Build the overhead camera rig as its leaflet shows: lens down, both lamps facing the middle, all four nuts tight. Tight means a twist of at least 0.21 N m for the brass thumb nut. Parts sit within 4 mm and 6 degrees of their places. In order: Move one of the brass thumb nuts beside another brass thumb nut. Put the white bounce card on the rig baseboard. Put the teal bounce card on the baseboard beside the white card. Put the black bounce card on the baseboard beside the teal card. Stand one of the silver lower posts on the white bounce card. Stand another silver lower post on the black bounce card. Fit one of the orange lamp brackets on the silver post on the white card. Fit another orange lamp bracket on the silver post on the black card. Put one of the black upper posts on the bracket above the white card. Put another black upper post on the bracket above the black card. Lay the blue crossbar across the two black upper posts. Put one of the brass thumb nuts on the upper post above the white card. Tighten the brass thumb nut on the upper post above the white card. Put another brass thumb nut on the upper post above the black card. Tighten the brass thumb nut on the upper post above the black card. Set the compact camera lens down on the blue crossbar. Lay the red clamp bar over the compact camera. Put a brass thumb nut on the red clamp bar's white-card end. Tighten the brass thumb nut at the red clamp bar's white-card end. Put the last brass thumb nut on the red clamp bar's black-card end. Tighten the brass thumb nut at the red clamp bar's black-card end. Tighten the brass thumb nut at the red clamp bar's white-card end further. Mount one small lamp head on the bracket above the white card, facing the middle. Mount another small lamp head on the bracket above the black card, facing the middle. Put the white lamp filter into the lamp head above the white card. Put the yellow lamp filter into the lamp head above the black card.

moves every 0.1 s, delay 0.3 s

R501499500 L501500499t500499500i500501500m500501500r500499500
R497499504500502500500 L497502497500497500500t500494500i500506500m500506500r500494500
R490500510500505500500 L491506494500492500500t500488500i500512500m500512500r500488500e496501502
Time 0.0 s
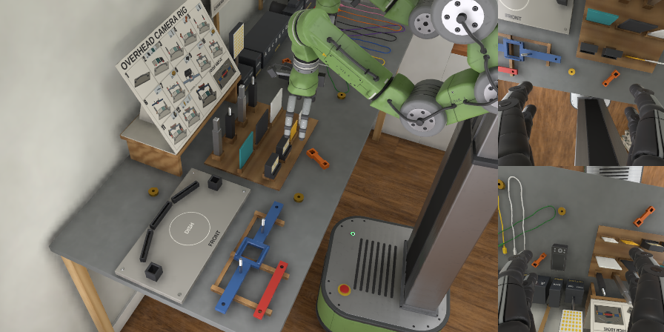C548 R555715583500600500475500403126t518426647i518574647m482574647r482426647e619678548 L531714489500600500525500597126t518574647i518426647m482426647r482574647e594677453

R488500522500509500500e483493511 L483510490500485500500t500489500i500511500m500511500r500488500e493501503
R491499538500513500500e482487515 L477513486500480500500t500491500i500511500m500511500r500489500e490503503
R502499548500516501500e486488516 L475516484500478501500t500494500i500511500m500511500r500489500
R517500552501518501500e492496515 L476517483500478501500t500495500i500511500m500511500r500489500e494509502
R531500550501519500500 L476516481500477501500t500495500i500511500m500511500r500489500
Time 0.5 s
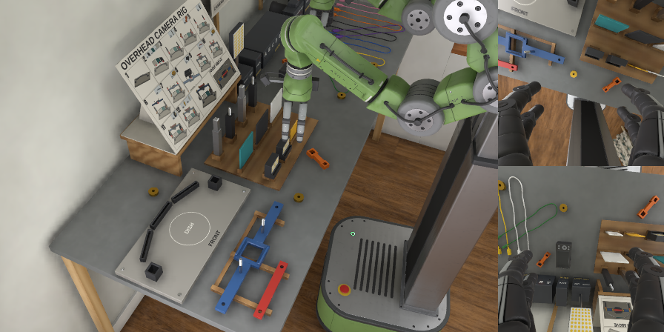C548 R551715592500600499463499407126t518426647i518574647m482574647r482426647e612675553 L524718485501600500506500600105t518561647i518440647m482440647r482560647e591677454

R540500548501519500500 L476516479500476501500t500493500i500511500m500511500r500489500
R545503543501518500500 L476522472500472501500t500492500i500511500m500511500r500489500
R548504538501518500500 L476528463500466501500t500491500i500512500m500512500r500488500
R551507530501518500500 L481533453500461500500t500491500i500512500m500512500r500488500
R554510521501519499500 L489537447499458500500t500491500i500505500m500505500r500495500
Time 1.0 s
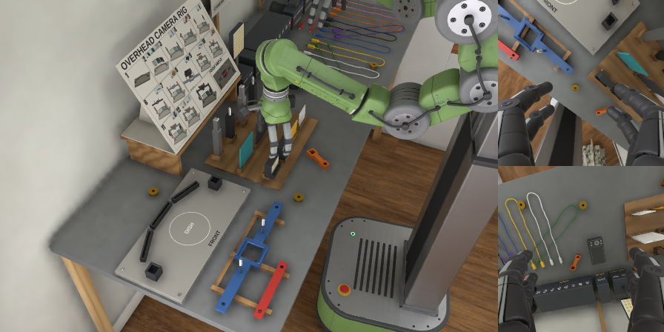C548 R563715616500600499437499422126t518426647i518574647m482574647r482426647e610674559 L512726476500600501468499595081t518552647i518455647m482455647r482545647e585681455

R556514510501519499500 L496538443499457501500t500492500i500505500m500505500r500495500
R557517499501518499500 L501537441499457501500t500489500
R555518487501518499500 L503533444499460501500t500497499i500508498m500508498r500492498
R552518476500518499500 L502529451499464501500t500488497i500520495m500520495r500480495
R548518467500519499500 L501522463499473501500t500498500i500502500m500502500r500498500
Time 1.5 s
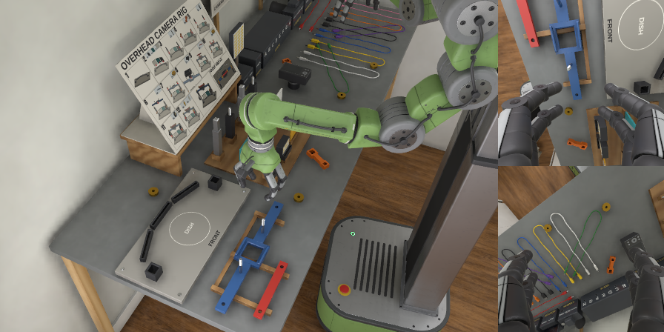C548 R589721628499600500415499447126t518426647i518574647m482574647r482426647e616677559 L505745450501600501413500550055t518538647i518467647m482467647r482533647e581688452

R544519460500519499500 L501515476499485501500t500499501i500494502m500494502r500506502
R540518455500518499500 L502508487499494500500r500511502
R537516453500518499500 Le502505499
R534515452499518499500 Li500498500m500498500
R530514452499517499500
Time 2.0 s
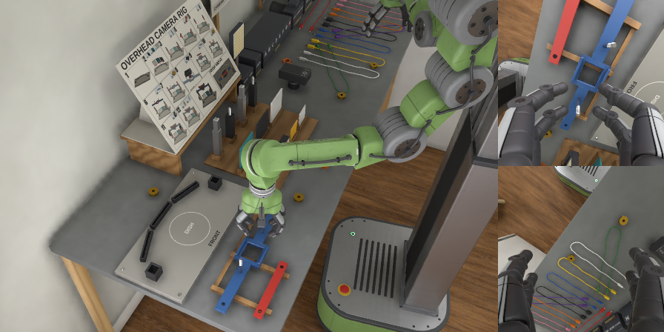C548 R616731611499600501402499480126t518426647i518574647m482574647r482426647e622683535 L506757430500600501400500504044t518531647i518471647m482471647r482529647e581692448

R523511460499514499500e482500465 Le500499500
R515507472500510499500e485504477 Le500498500
R508503485e491504488 Le502503500
R503501494499502499500
hold
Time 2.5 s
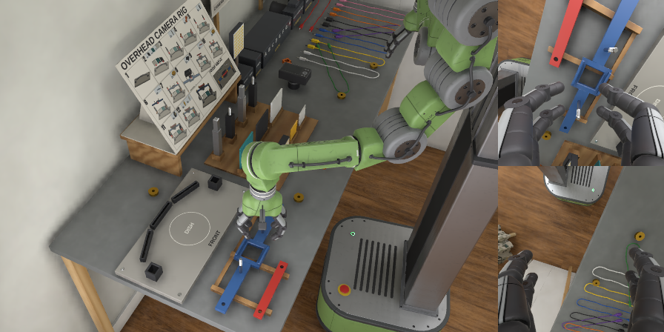C548 R630737590499600501400499507126t518426647i518574647m482574647r482426647e614683515 L506757430500600500400500504046t518531647i518469647m482469647r482531646e581692448

R501500500
hold
hold
R501500500
R502500500 L501499500
hold
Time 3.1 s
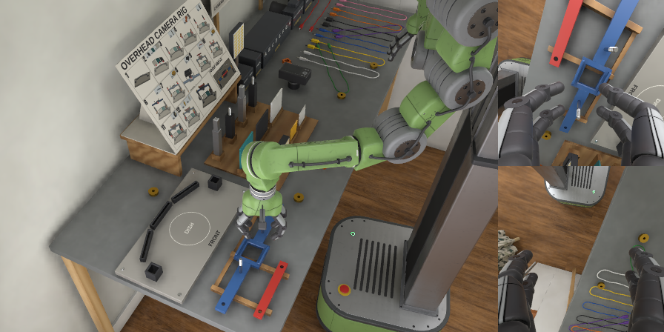C548 R630737589500600500400500508126t518426647i518574647m482574647r482426647e613683514 L506757430500600500400500504046t518531647i518469647m482469647r482531646e581692448

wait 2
B500502497
B501508489
B501517477
B502526465
B503534454
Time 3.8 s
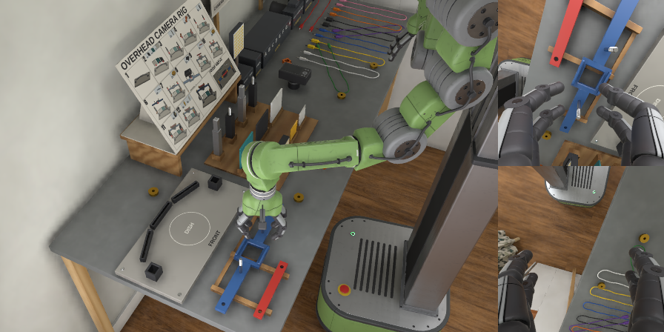C548 R631737588500600500400500509126t518426647i518574647m482574647r482426647e613683513 L506757431500600500400500504046t518531647i518469647m482469647r482531646e580692447

B505541445
B505547437
B506552429
B507555424
B508557420
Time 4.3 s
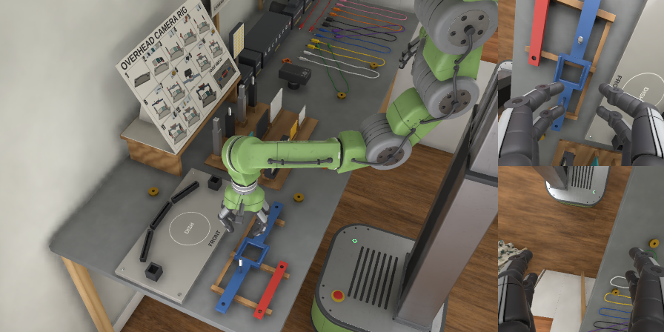C548 R640737571500600500403500524126t518426647i518574647m482574647r482426647e609683498 L492757435500600500402500520046t518531647i518469647m482469647r482531646e565692439

B508559418
B508560418
R499500500 B508558420
B507556423
B506552429
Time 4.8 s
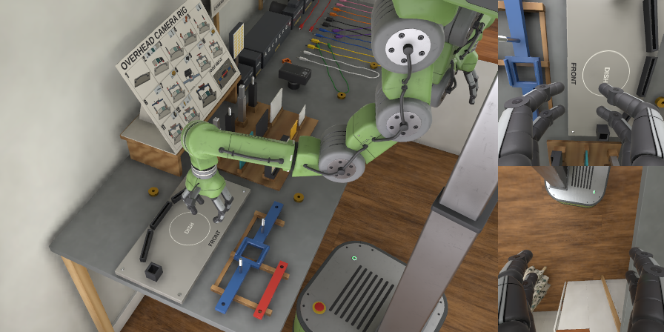C548 R648737538500600500414500550126t518426647i518574647m482574647r482426647e598683477 L467757449500600500411500546046t518531647i518469647m482469647r482531646e539692432

L502499501500500501500 B505547436
L502499501 B505541443
B504534453
B503526464
B501518475
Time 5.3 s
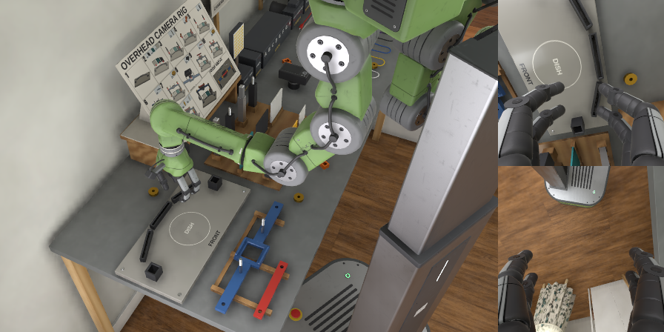C548 R646737509500600500428500569126t518426647i518574647m482574647r482426647e586683463 L450757465500600501425500566046t518531647i518469647m482469647r482531646e519693432

B500509487
hold
hold
hold
hold
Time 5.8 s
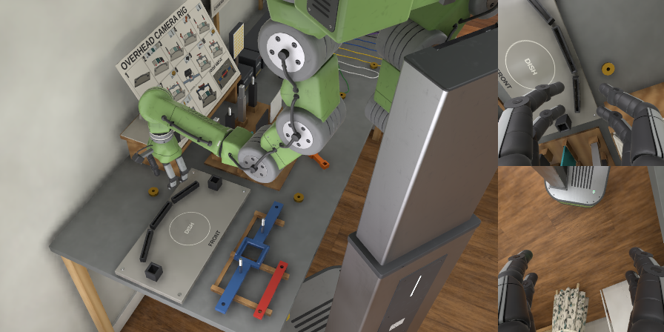C548 R643737495500600500437500578126t518426647i518574647m482574647r482426647e578683457 L443758475500600500433500575046t518531647i518469647m482469647r482531646e508693433

hold
hold
hold
hold
hold
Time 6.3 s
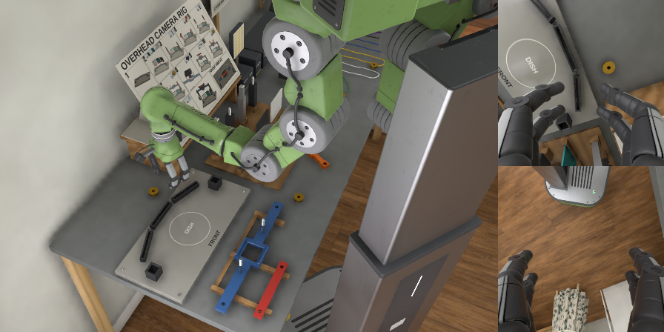C548 R644737495500600500437500578126t518426647i518574647m482574647r482426647e578683456 L444757475500600500433499575046t518531647i518469647m482469647r482531646e509693433

L498504504500497500500
L492511508500493500500
L484520515500488500500
L479527520500484500500
L478529522500483500500
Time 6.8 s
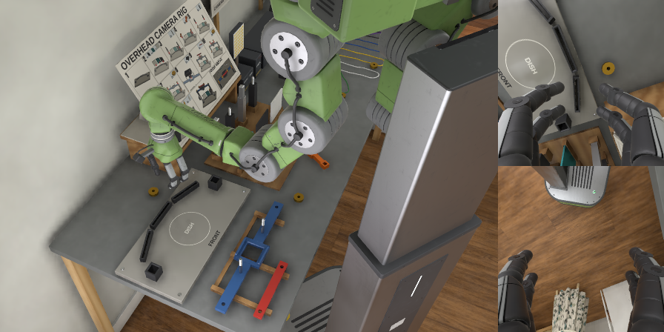C548 R644737495500600500437500578126t518426647i518574647m482574647r482426647e578683456 L443759476500600501431500573046t518531647i518469647m482469647r482531646e506693435

L480526520500484501500
L485518515501489501500
L491510509501495501500
L497504503
hold
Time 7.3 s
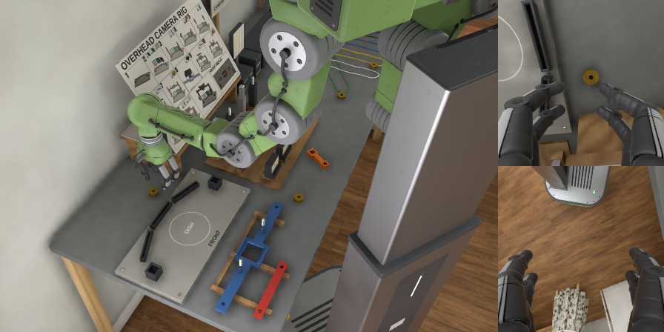C548 R644737495500600500437500578126t518426647i518574647m482574647r482426647e578683456 L433771485501600499416501554046t518531647i518469647m482469647r482531646e495691443

hold
hold
L500509498
L499519497t500497500i500503500m500503500r500498500
L500521497t500491500i500509500m500509500r500492500
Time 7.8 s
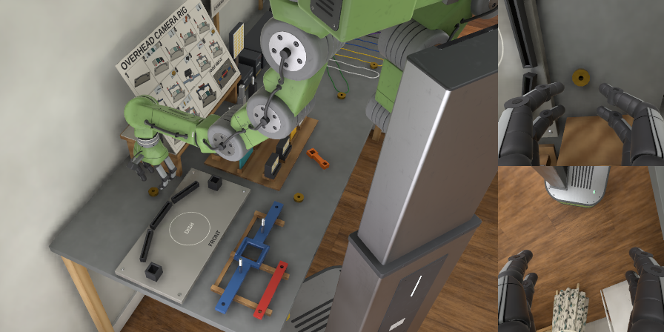C548 R644737495500600500437500578126t518426647i518574647m482574647r482426647e578683456 L431774487500600500413500550046t518531647i518469647m482469647r482531646e491690446

L500517499t500487500i500512500m500512500r500488500
L501510499t500487500i500513500m500513500r500488500
L501503500t500488500i500513500m500513500r500488500
Lt500501499i500501499m500506499r500490500
Lm500506499r500495500
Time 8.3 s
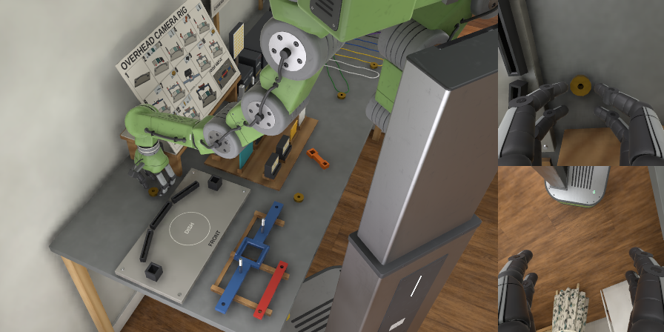C548 R644737495500600500437500578126t518426647i518574647m482574647r482426647e578683456 L430782487500600500413500550031t518523647i518476647m482476647r482525646e488689447

Lt500494498i500508497m500502499r500499499
Lt500486497i500514496m500509497r500494497
L501499499t500482495i500521494m500515494r500487494
Lt500481493i500526491m500517492r500483493
Lt500485494i500524491m500509495r500490495
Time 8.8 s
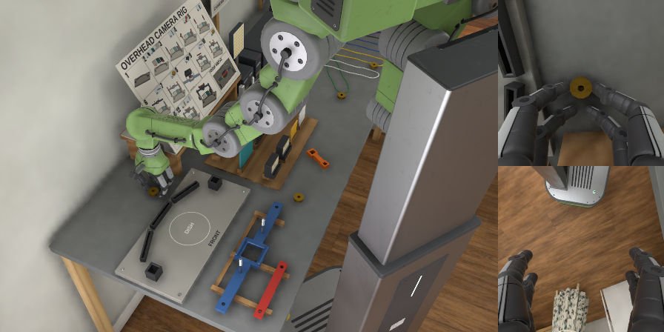C548 R644737495500600500437500578126t518426647i518574647m482574647r482426647e578683456 L430783487500600500413500550026t518520647i518478647m482489646r482512646e488689448

Lt500489497i500517495m500503499r500497499
L501498499t500491497i500515496m500501500r500499500
L500490498500501500500
L500478496500503500500m500502499
L501463487500506501500
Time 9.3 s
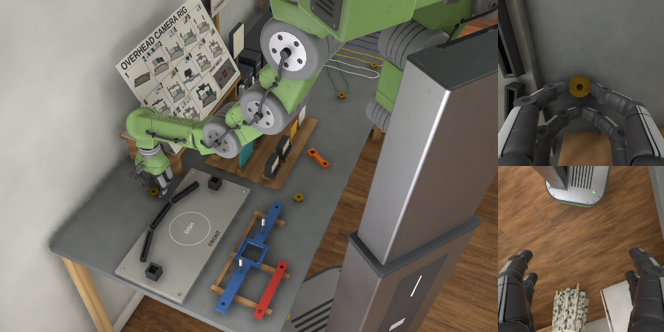C548 R644737495500600500437500578126t518426647i518574647m482574647r482426647e578683456 L430783487500600500413500550023t518517647i518478648m482495644r482507644e488689447

L503452477500509500500t500488496i500517494m500504498r500496498
L507446474500511500500t500487495i500520493m500506497r500494497
L513446478500512500500t500486494i500522492m500508496r500492496
L526451492499512499500t500484493i500523491m500509495r500491495
L538455508499512499500t500483493i500525490m500511494r500489495
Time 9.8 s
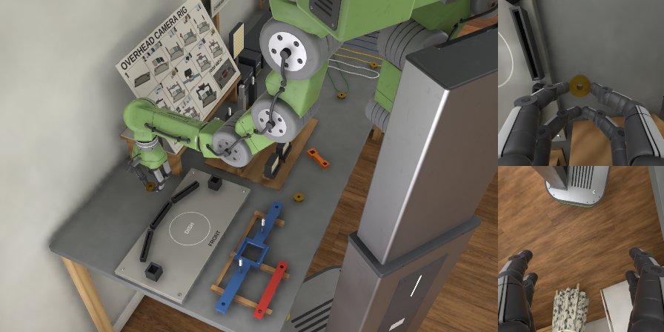C548 R644737495500600500437500578126t518426647i518574647m482574647r482426647e578683456 L431767480499600501419499558024t518518648i518478648m482495644r482508644e497691439

L545464524499513499500i500527489m500512494
L548473534499513499500i500526490r500489495
L549479539499513499500
L550482539500512499500
L551486539500512499500
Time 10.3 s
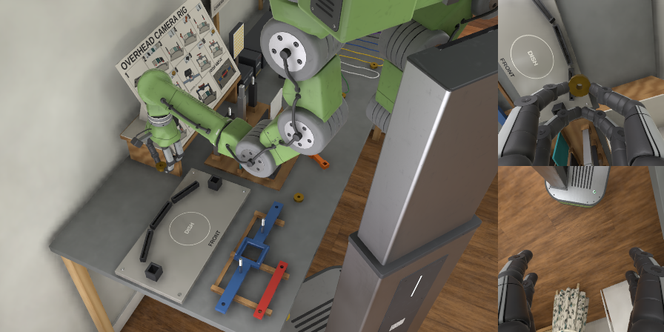C548 R644737495500600500437500578126t518426647i518574647m482574647r482426647e578683456 L447744482499600501434499575022t518517647i518478648m482496643r482507644e509690435

L553489538500513499500
L555492536500513499500
L557494533501513499500
L560499528501512499500
L563504522501512499500
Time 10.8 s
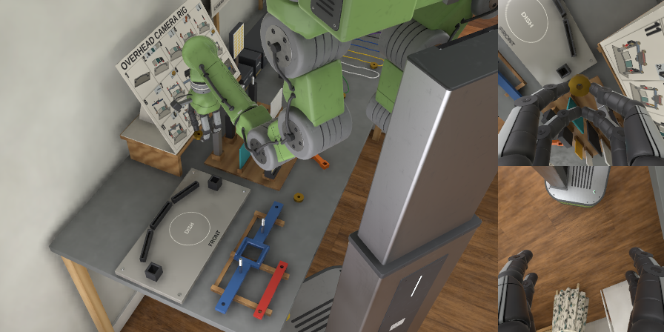C548 R644737495500600500437500578126t518426647i518574647m482574647r482426647e578683456 L473737503499600500452500588022t518517647i518479648m482496643r482507644e513688439

L564511512500513499500
L564517502500513499500
L561523491501513499500
L556528482501512499500
L553532474500512499500
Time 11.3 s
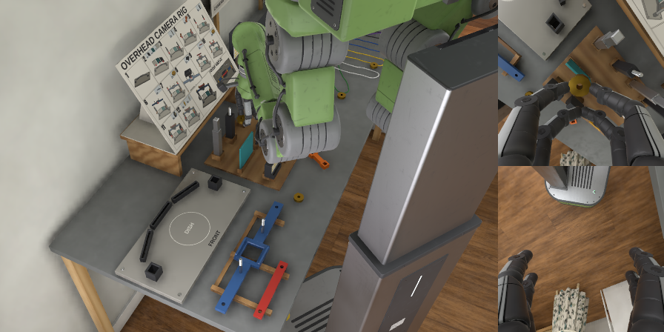C548 R644737495500600500437500578126t518426647i518574647m482574647r482426647e578683456 L504739514499600500473500596022t518517647i518479648m482496643r482507644e519690439

L550534471500513499500
L548535470501513499500
L545536471501512498500
L538539475500512498500
L530541482500510499500
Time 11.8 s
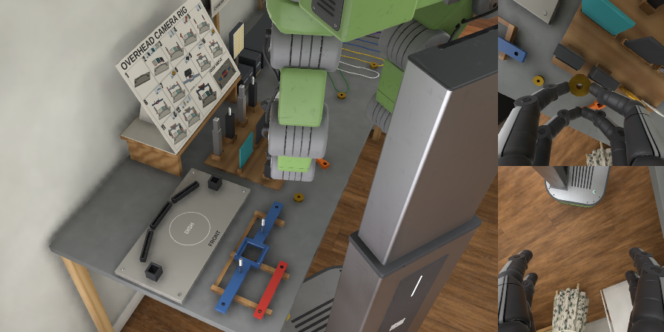C548 R644737495500600500437500578126t518426647i518574647m482574647r482426647e578683456 L532754504499600500495500600022t518517647i518479648m482496643r482507644e521694427

L519534489500507499500
L509523495501504499500
L502512498
L500504499
Lt500486494i500523491m500508496r500492496
